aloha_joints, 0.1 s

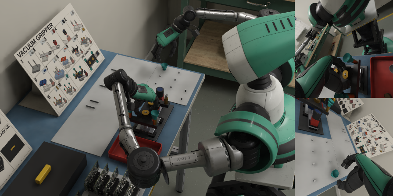R joints 76 86 -61 107 101 -59 -30, 506 -355 70, 7 -8 -99, 70 71 0, 44, tips 15 18 124, 23 77 125, 6 76 125, -10 40 66, -21 39 59. L joints 94 38 -73 97 122 -89 -83, 440 45 107, 10 -14 -98, 77 64 -1, 34, tips 16 -23 124, 24 -71 125, 6 -71 125, -10 -40 65, -22 -39 59. Torso joints 190. Base. Camera 28 1088 1169, 27 -70 -66, -93 -37 0
[1.644, 0.668, -1.273, 1.685, 2.132, -1.545, -1.442, 0.35, 0.016, -0.023, 0.124, 0.024, -0.071, 0.125, 0.006, -0.071, 0.125, -0.010, -0.040, 0.065, -0.022, -0.039, 0.059, 1.325, 1.506, -1.065, 1.870, 1.768, -1.025, -0.522, 0.46, 0.015, 0.018, 0.124, 0.023, 0.077, 0.125, 0.006, 0.076, 0.125, -0.010, 0.040, 0.066, -0.021, 0.039, 0.059, 0.190, 0.000, 0.000, 0.000]

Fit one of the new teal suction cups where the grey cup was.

[1.649, 0.665, -1.270, 1.680, 2.136, -1.552, -1.440, 0.36, 0.013, -0.022, 0.124, 0.024, -0.072, 0.125, 0.006, -0.071, 0.125, -0.010, -0.040, 0.066, -0.022, -0.039, 0.060, 1.322, 1.506, -1.067, 1.871, 1.767, -1.020, -0.522, 0.46, 0.015, 0.018, 0.124, 0.023, 0.077, 0.125, 0.007, 0.076, 0.125, -0.010, 0.040, 0.066, -0.022, 0.039, 0.059, 0.190, 0.000, 0.000, 0.000]
